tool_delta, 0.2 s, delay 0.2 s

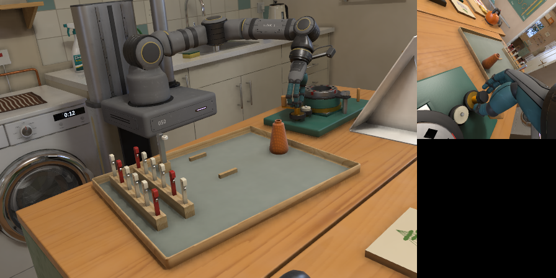R 234 321 1070, 1 100 2, -57 2 -82, 36, tips 13 15 104, 18 64 106, 3 63 105. Base. Camera 1264, -3 36 93, 100 9 0

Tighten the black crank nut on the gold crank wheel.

R499501493499498376499t500500500i500501500m500500500 B500500500
